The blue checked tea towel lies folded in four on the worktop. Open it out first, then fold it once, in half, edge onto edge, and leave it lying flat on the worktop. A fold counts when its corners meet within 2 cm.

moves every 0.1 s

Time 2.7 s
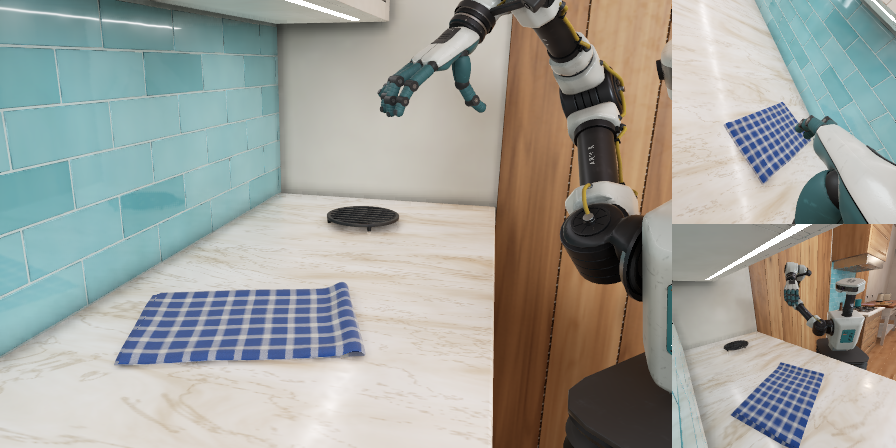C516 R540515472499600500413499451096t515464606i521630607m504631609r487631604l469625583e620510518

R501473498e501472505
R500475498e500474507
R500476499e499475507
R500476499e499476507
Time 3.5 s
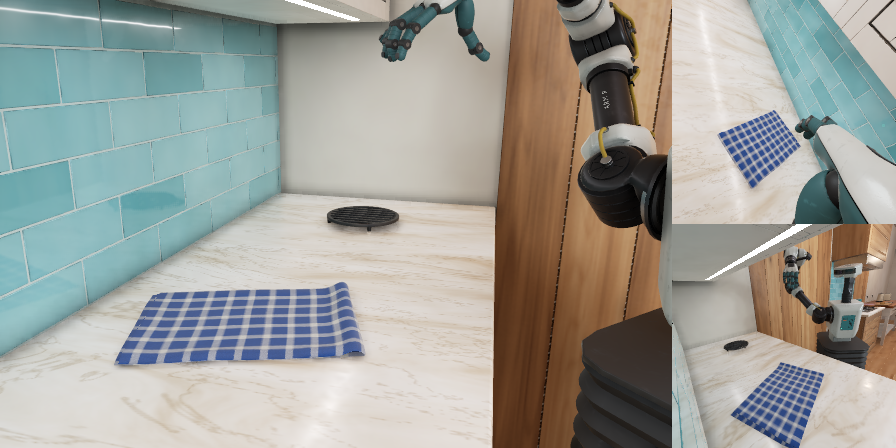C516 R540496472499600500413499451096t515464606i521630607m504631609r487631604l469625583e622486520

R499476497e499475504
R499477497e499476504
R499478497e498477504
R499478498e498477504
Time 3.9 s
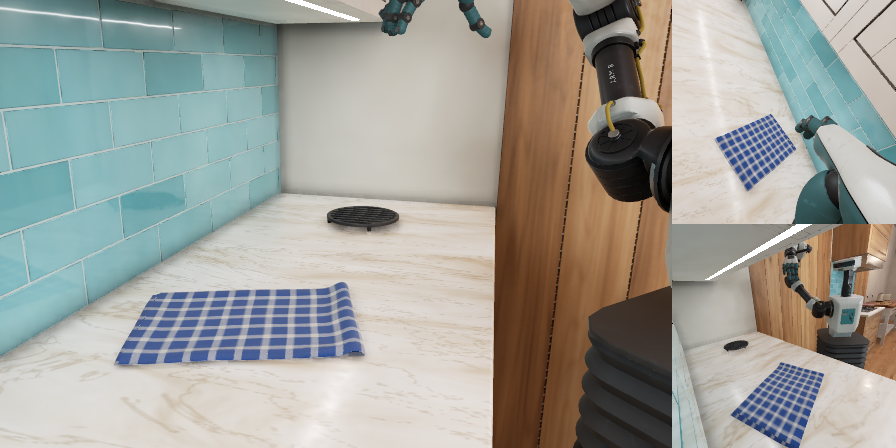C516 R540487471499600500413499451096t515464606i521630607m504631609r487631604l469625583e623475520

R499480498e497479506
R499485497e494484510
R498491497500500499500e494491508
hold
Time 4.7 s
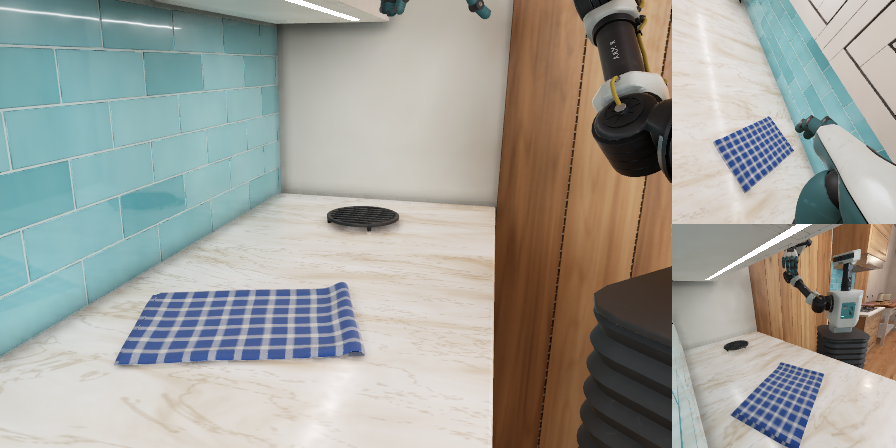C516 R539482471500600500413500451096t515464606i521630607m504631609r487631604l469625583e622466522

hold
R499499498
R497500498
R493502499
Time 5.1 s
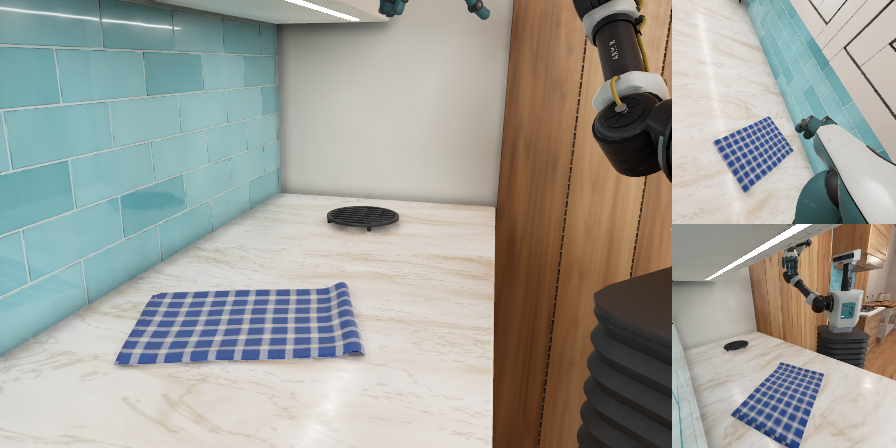C516 R539482471500600500413500451096t515464606i521630607m504631609r487631604l469625583e621467522

R489504499499500500500
R485506499499500499500
R482508499498500499500
R479510498498501499500
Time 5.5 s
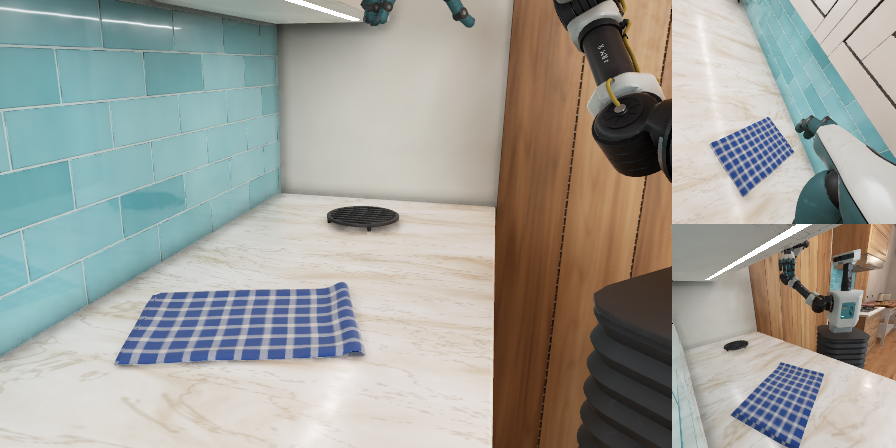C516 R532485472501600497413500451096t515464606i521630607m504631609r487631604l469625583e615469525

R476514498497501499500
R473516497497501499500
R470519495497501499500
R469521494497501499500
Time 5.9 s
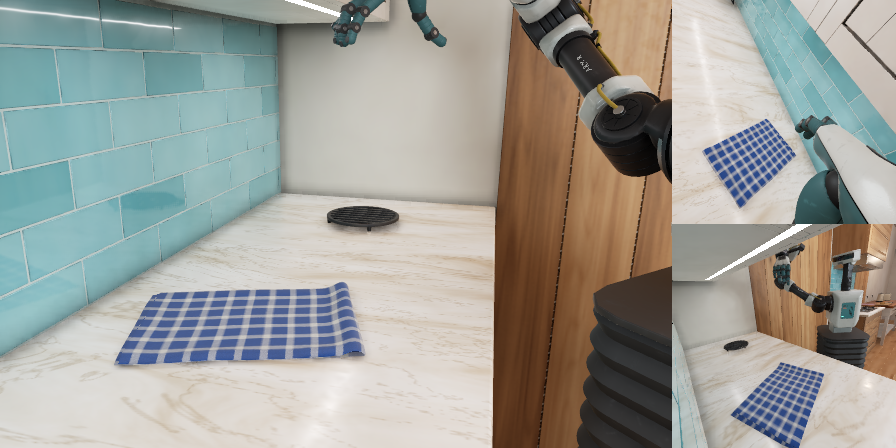C516 R521493471503600493412499452096t515464606i521630607m504631609r487631604l469625583e602477529

R469524492496501498500
R468526490495502498500
R467529489494502498500
R468531487494503498500
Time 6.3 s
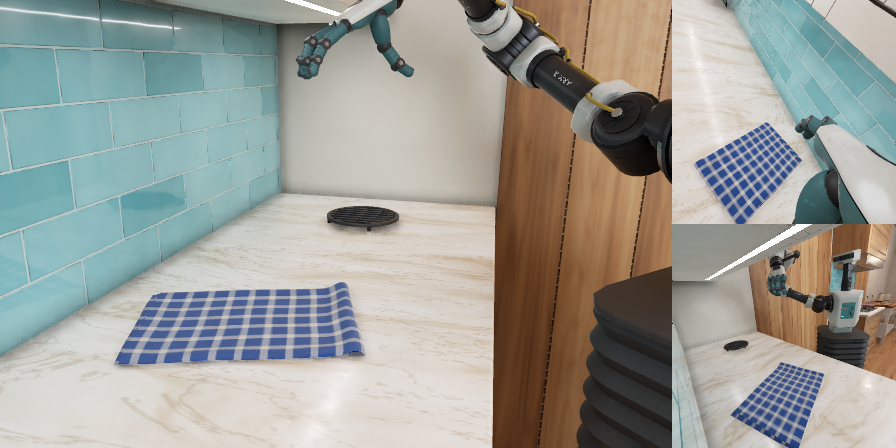C516 R508505467506599485411499454096t515464606i521630607m504631609r487631604l469625583e586488532

R469533485493503498500
R471533483493504498500
R473535481493504498500
R475535480493504498500e468551492
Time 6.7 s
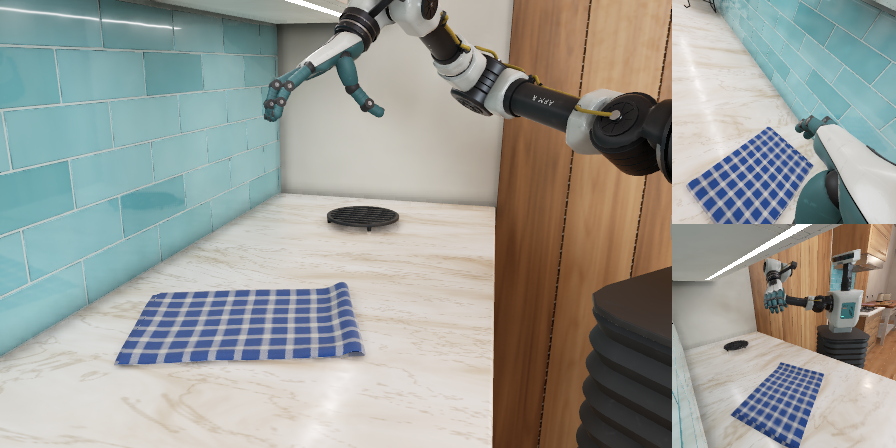C516 R497520461509596474409498459096t515464606i521630607m504631609r487631604l469625583e572506531

R478535479493504498500e471552489
R481533479493505497500e477548488
R484533479493505497500e482543486
R486531480493505497500
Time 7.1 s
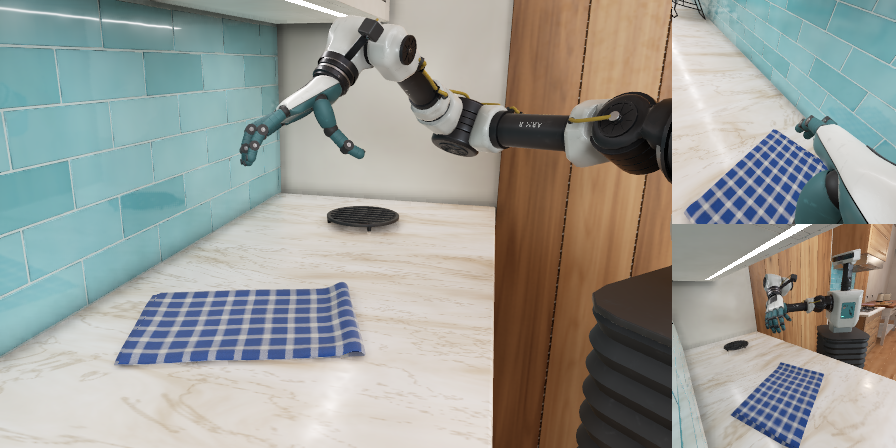C516 R489534452511593464406498466096t515464606i521630607m504631609r487631604l469625583e562526526

R488529481494504498500
R491525483495504498500
R493523484495504498500
R495520485495504498500
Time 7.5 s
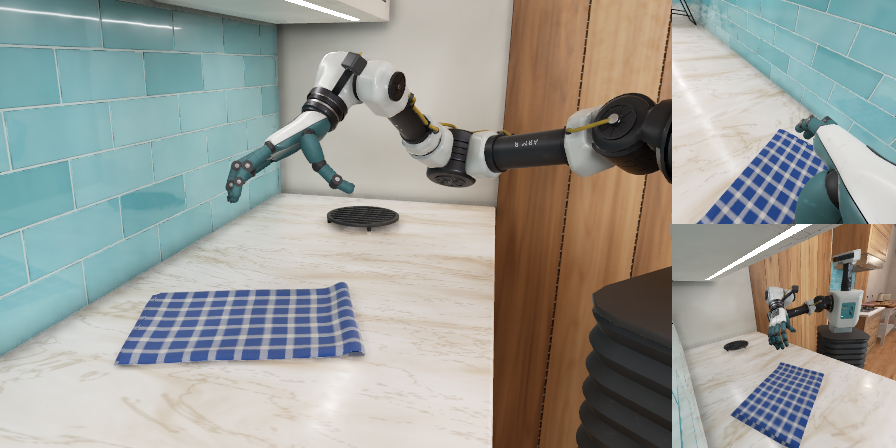C516 R485545446512589456404499471096t515464606i521630607m504631609r487631604l469625583e558540521

R497516488496503498500
R498512490497503498500
R499508492
R500505495499501499500
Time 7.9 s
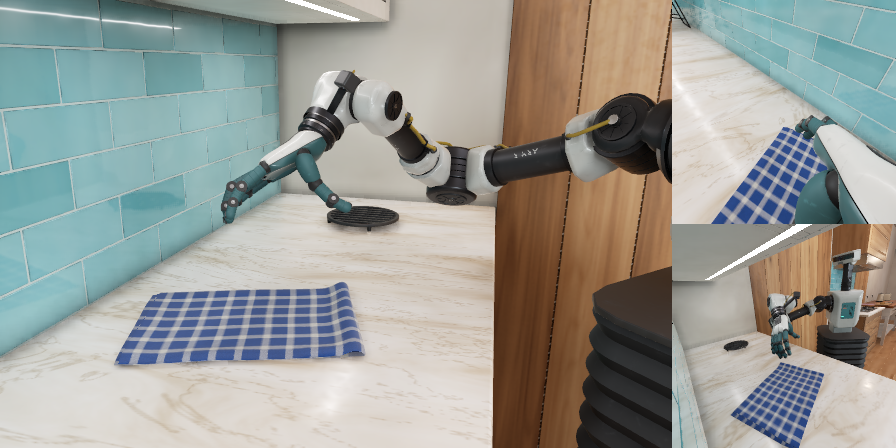C516 R484550442513587452403500474096t515464606i521630607m504631609r487631604l469625583e557548517

hold
R501499499
hold
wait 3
R502497498
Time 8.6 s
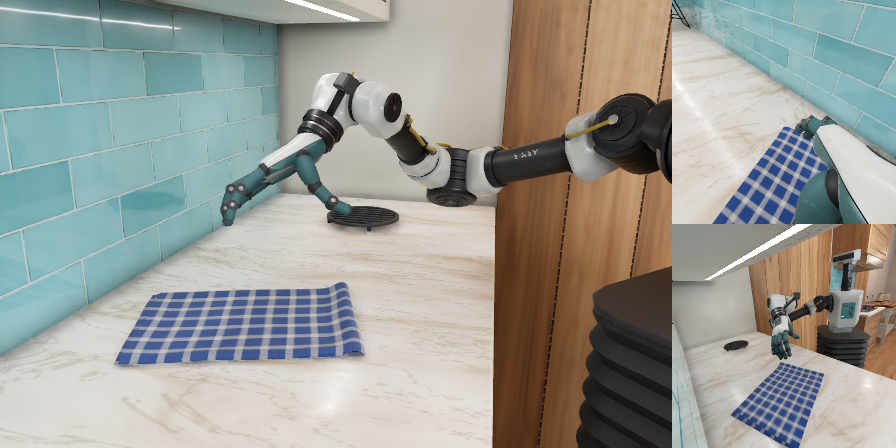C516 R484551442513587452403500475096t515464606i521630607m504631609r487631604l469625583e557549516

R502496498
hold
hold
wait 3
R501499499e503495502
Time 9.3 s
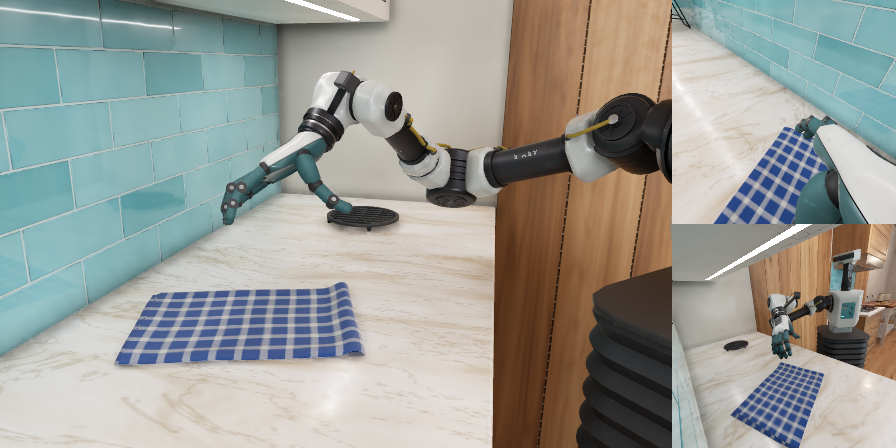C516 R484550442513587452403500475096t515464606i521630607m504631609r487631604l469625583e557549516

Re505494502
Re506492502
Re506493501
R501499499e506492501
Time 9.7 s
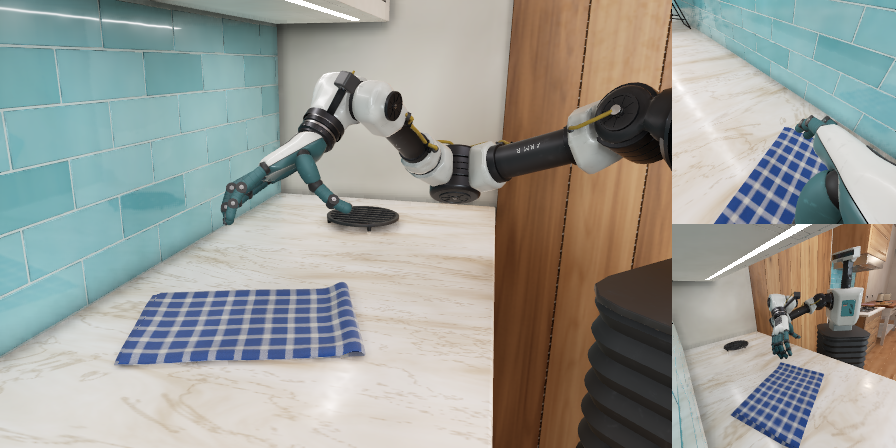C516 R484550442513587452403500475096t515464606i521630607m504631609r487631604l469625583e558547516

Re507491500
Re508491500
Re508490499
Re508490499
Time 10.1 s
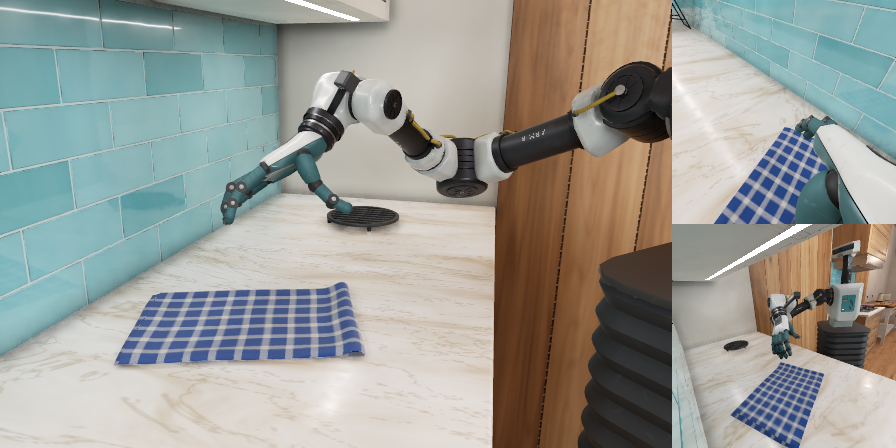C516 R484550442513587452403500475096t515464606i521630607m504631609r487631604l469625583e561544515

Re508489498
Re509490498
Re508490497
Re508490497
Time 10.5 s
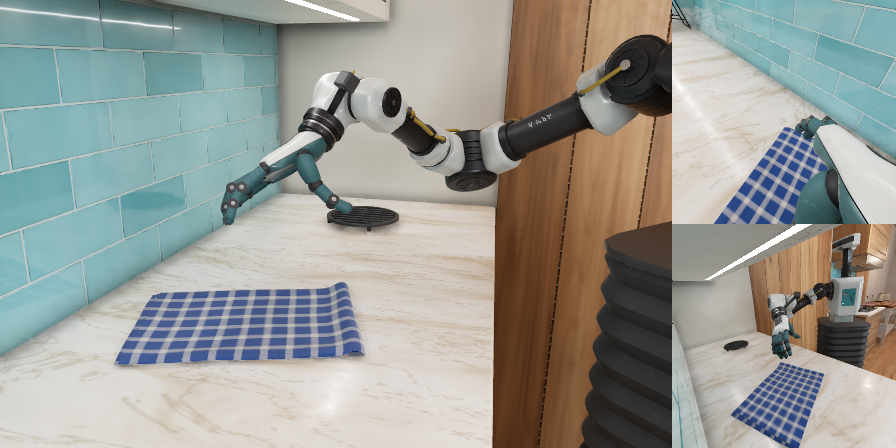C516 R484550442513587452403500475096t515464606i521630607m504631609r487631604l469625583e564540514

Re508489497
Re508489497
Re508489497
R501499499e507489496
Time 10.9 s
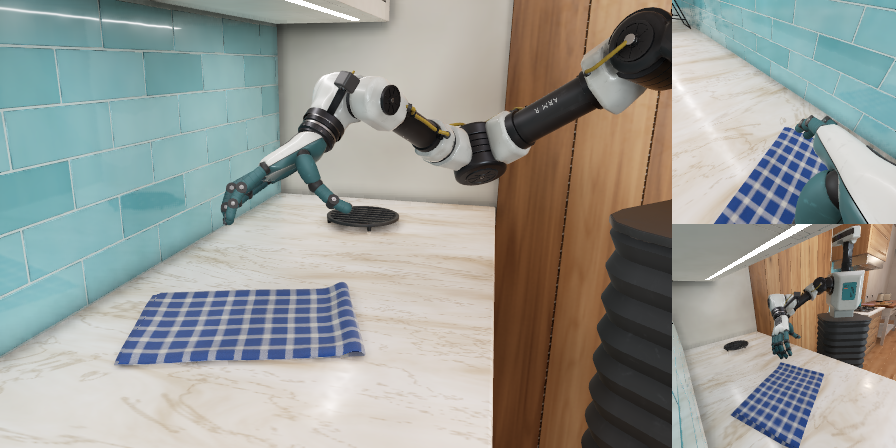C516 R484550442513586451403500475096t515464606i521630607m504631609r487631604l469625583e567536512

R501498499e506490497
Re505491498
Re504493498
hold
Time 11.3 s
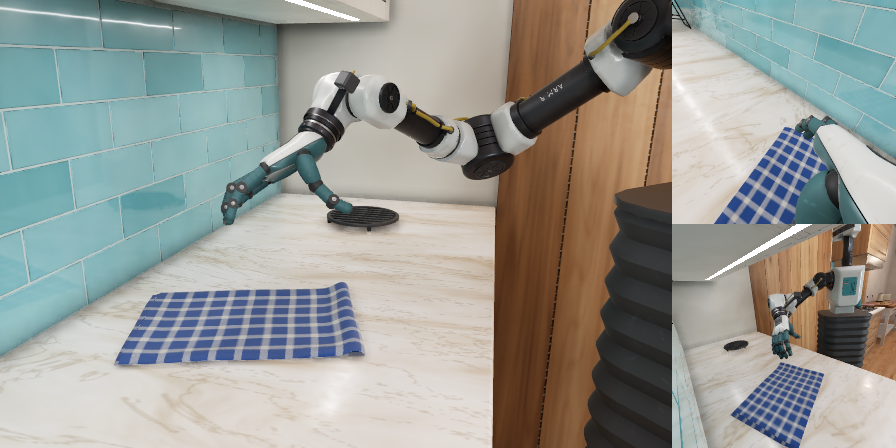C516 R484550442513587452403500475096t515464606i521630607m504631609r487631604l469625583e569533510

R501498499e502495500
hold
hold
hold
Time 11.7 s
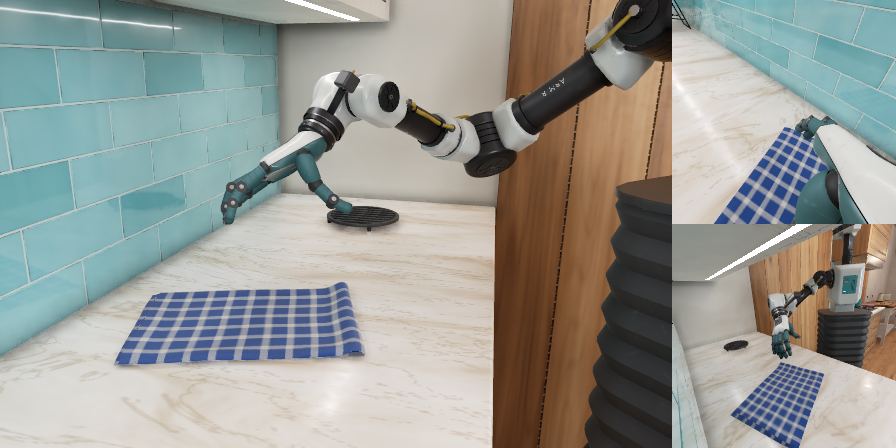C516 R484550442513587452403500475096t515464606i521630607m504631609r487631604l469625583e569532509

hold
hold
R496499499506502503500t500502503i500497503m500497503r500497502l501498502
R490501500513504505500t500505505i500494505m500494505r500494505l502496505
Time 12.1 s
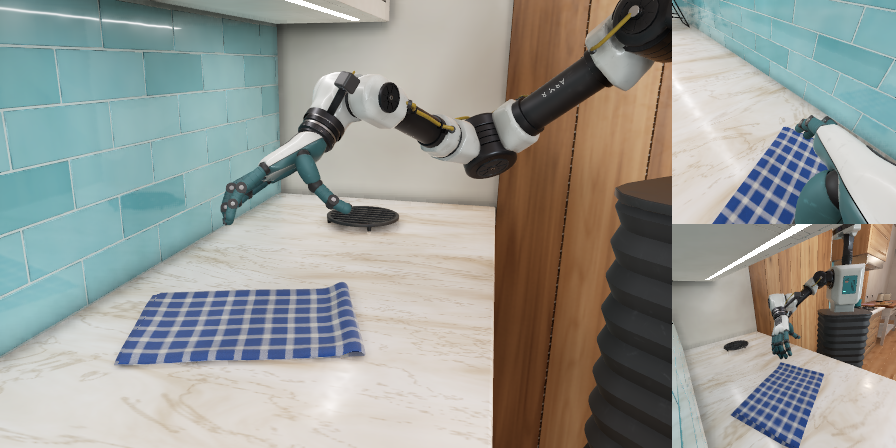C516 R483550442511588454403500476096t515464607i521629608m504630609r487631605l469624584e569534508

R488503499516505505500i500494505
R488503499517505505500t500504503i500494504m500494504r500495504
R488504499517505505500t500502502r500496503l501497503
R488504500516506504500t500502502l501497503
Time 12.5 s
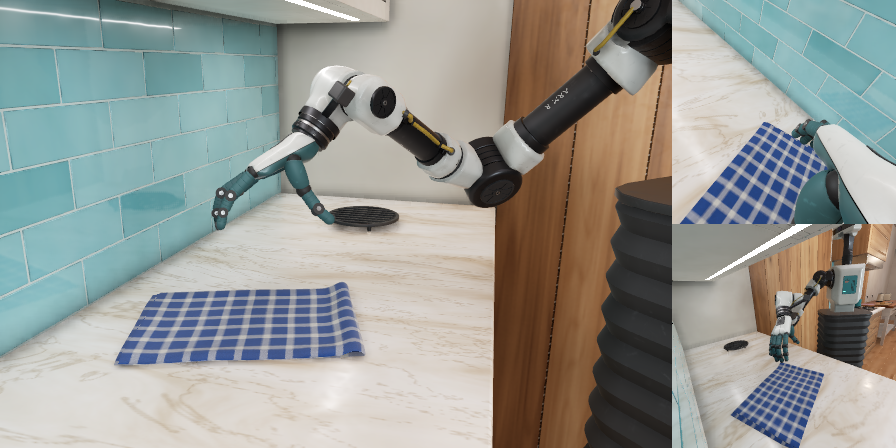C516 R479552443504596471402498481096t515469611i521622613m504623614r487624610l471621588e566543490

R488504500516507503500t500503502
R489503500516507503500i500498501m500499501
R489503499517506502500t500499500i500500501m500500501
R489504500518506501500t500501500i500499500m500499500
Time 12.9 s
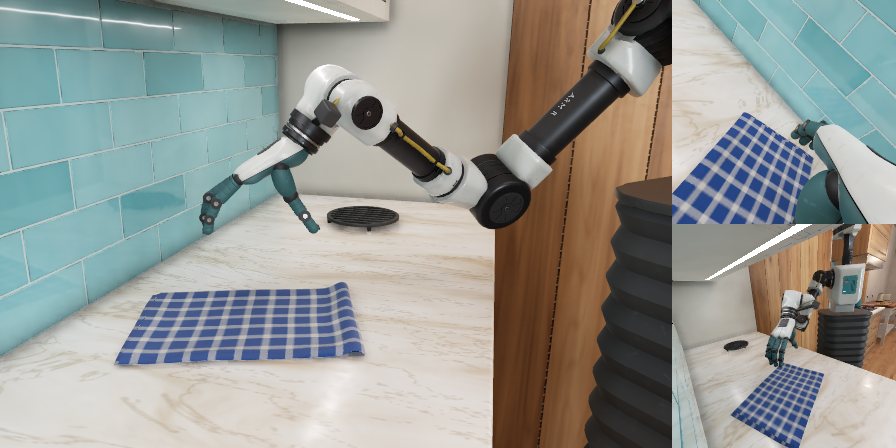C516 R473555444498600495400497490096t515472613i521620615m504622616r487622611l471618591e564546472

R489504499518506501500t500507504i500496502m500497501
R490504499517506501500t500501500i500501499m500500499
R494501499512504501500i500502499
R498499500t500497498m500502499
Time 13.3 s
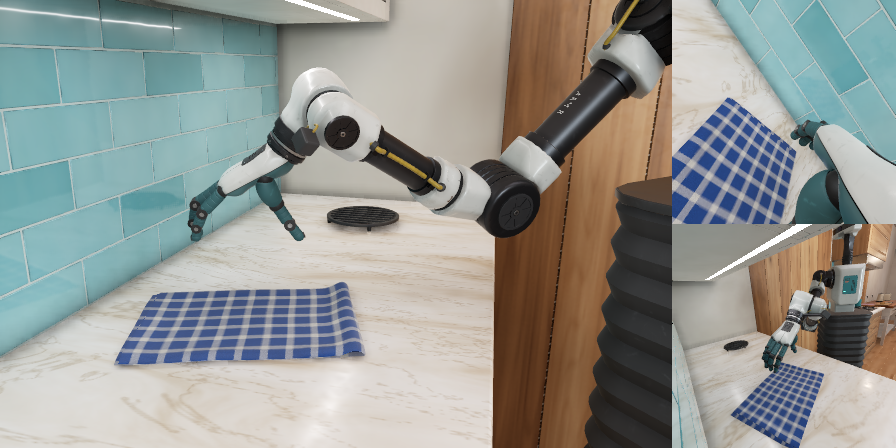C516 R468557444498599516400498498096t515473614i521620614m504621615r487622611l471618591e562545458

Rm500501500
Rt500499500
hold
hold
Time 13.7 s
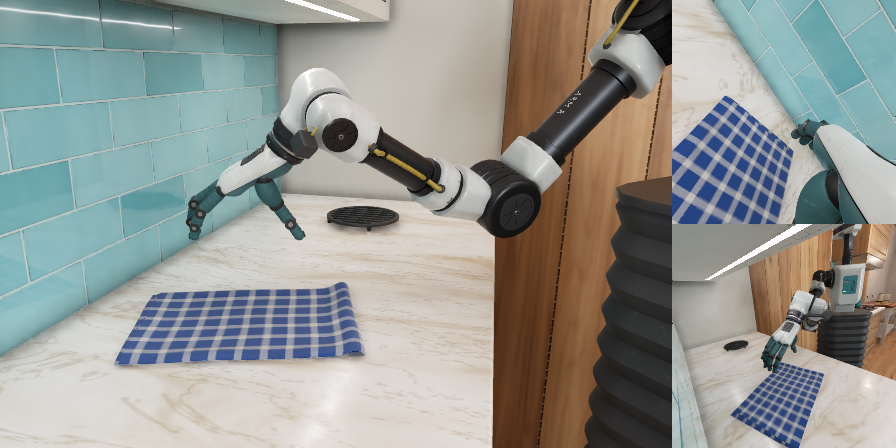C516 R468557445497598518400498498096t515472614i521621614m504622615r487622611l471618591e562545458

R501513499
R501529499500500499500
R501539499
R500539499
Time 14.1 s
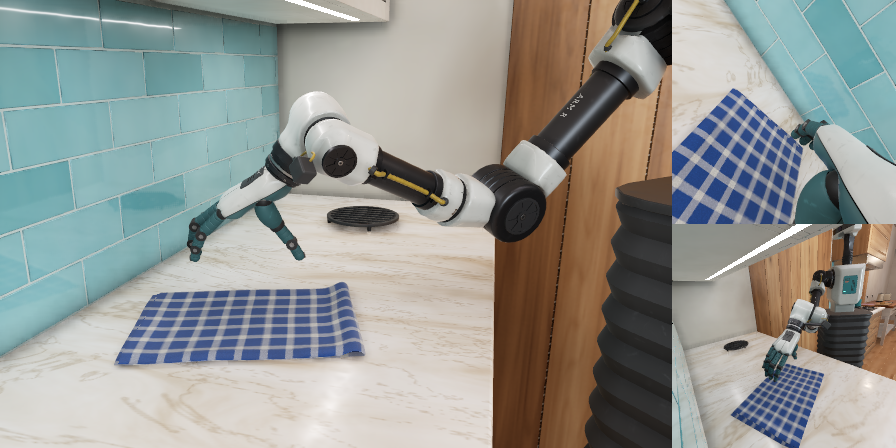C516 R468567444499598518400499498096t515472614i521621614m504622615r487622611l471618591e564547458

R501537499
R501533500
R501528500
R501523499
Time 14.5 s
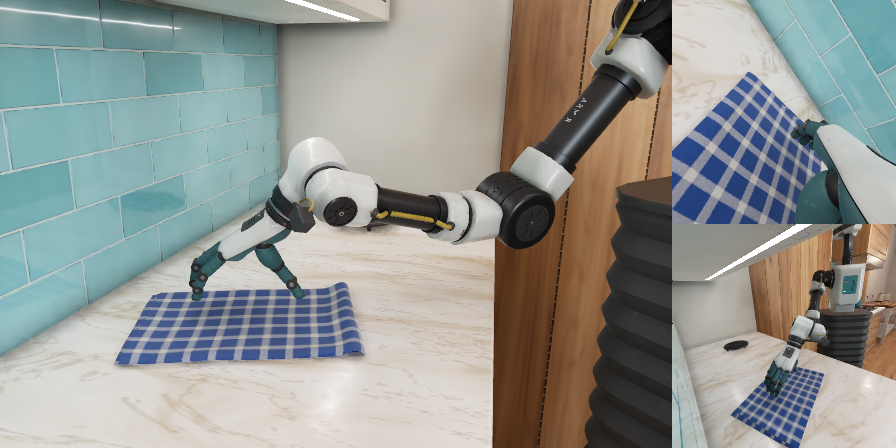C516 R468580445499598518400499498096t515472614i521621614m504622615r487622611l471618591e568550458

R502518499
R502513500
R501506500
R501501500
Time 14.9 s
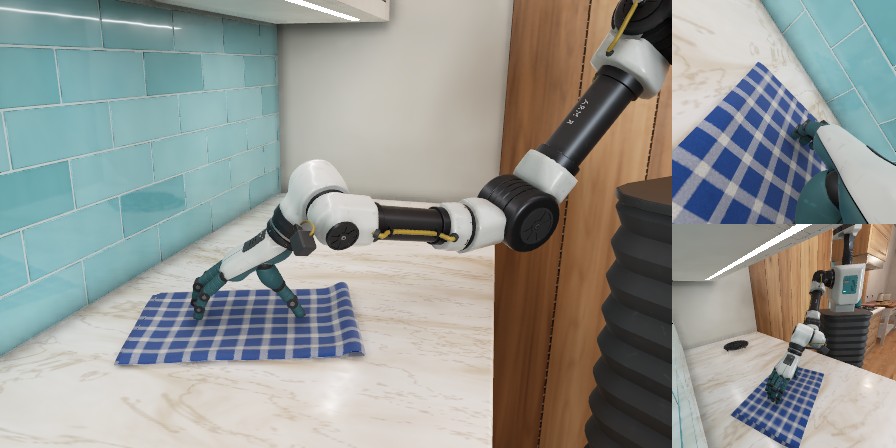C516 R468588444499598518400499498096t515472614i521621614m504622615r487622611l471618591e569551458

hold
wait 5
R501499500
R501500500
R502500500
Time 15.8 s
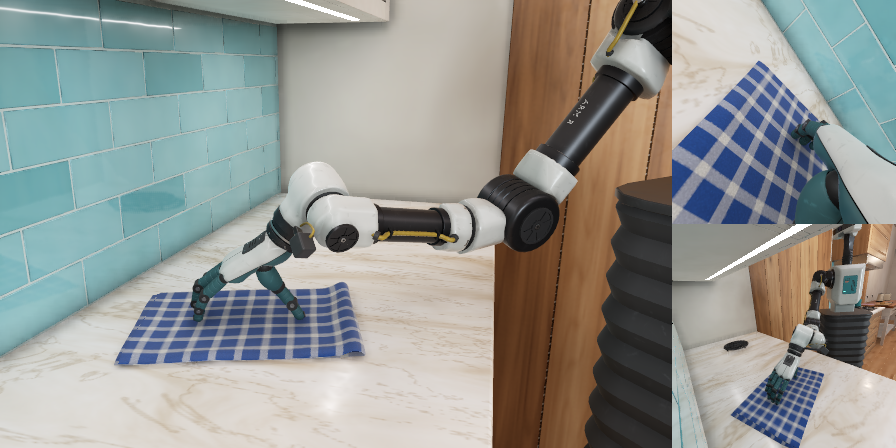C516 R468589445498598518400499498096t515472614i521621614m504622615r487622611l471618591e569551458

R502499500
hold
hold
R501500500
R501501500
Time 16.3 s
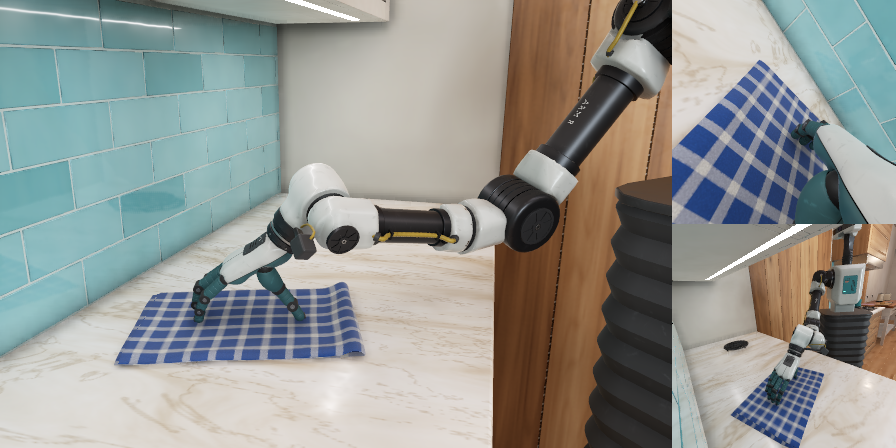C516 R468589445498598518400499498096t515472614i521621614m504622615r487622611l471618591e569551458

hold
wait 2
R501500499
R501501499t500501500
hold
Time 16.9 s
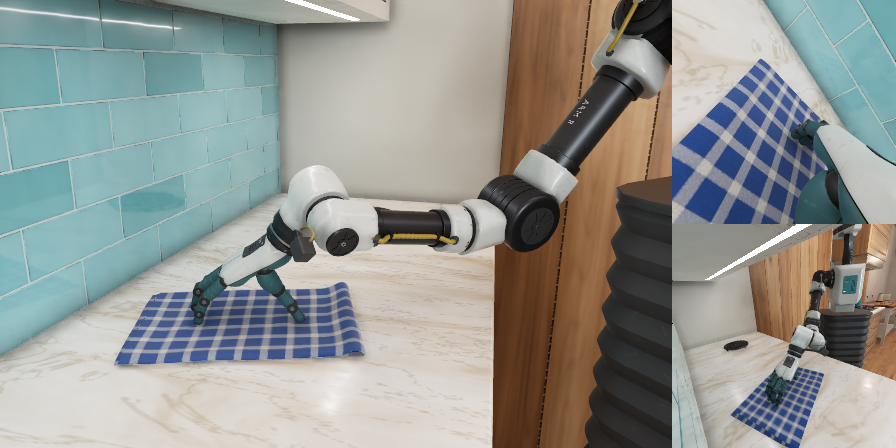C516 R468590445499598518400499498096t515472614i521621614m504622615r487622611l471618591e569551458

hold
hold
hold
R500500497500493500500
R499500494500486500500
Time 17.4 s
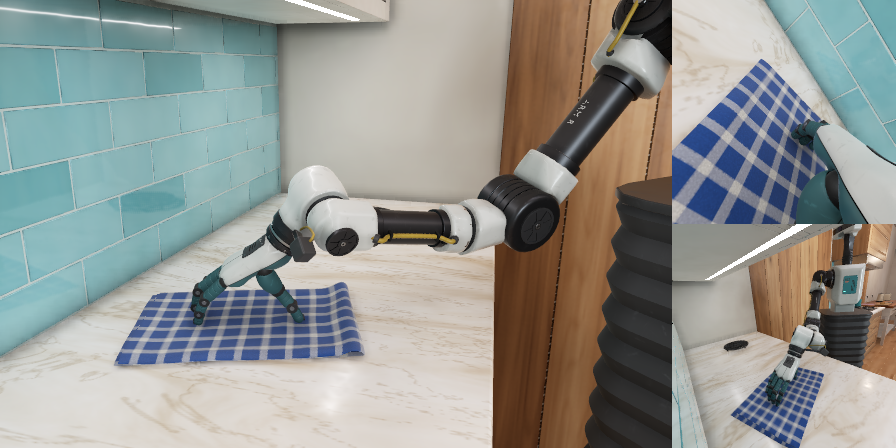C516 R467590444498598517400499495096t514472614i521621614m504622615r487622611l471618591e569551458

R497500493500482500500t501499500i501500501
R497500492500482500500i501500501
R497500491500482501500
R498500491499482501500
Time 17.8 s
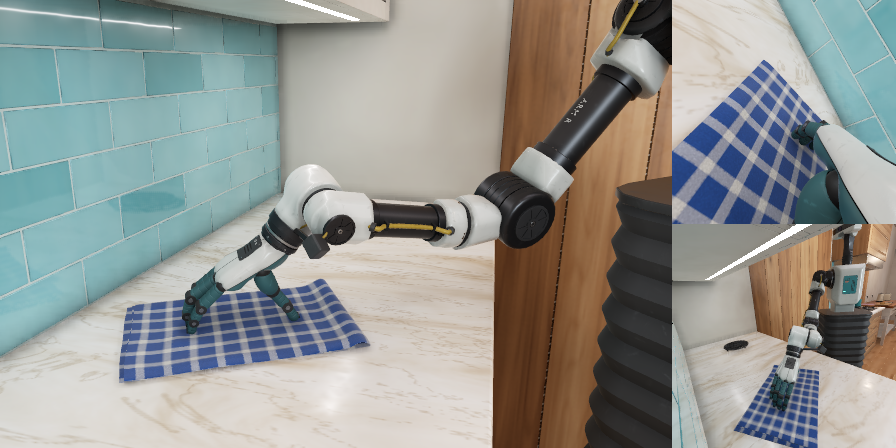C516 R466590441494598517404499471096t516471614i520621615m504622615r487622611l471618591e568550460

R498500492499482500500i502500500
R497500492500482500500t500501500
R497501492500482500500
R497500492500482500500
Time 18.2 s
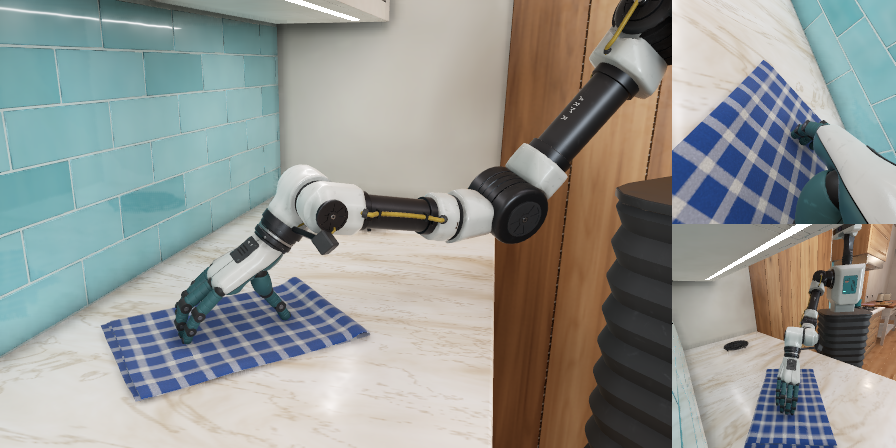C516 R464590438490598515414499449096t516472614i521622614m504622615r487622611l471618591e566548462

R497500492500482500500
R497500492500482500500t499500499
R497500491499482500500
R497500492499482500500
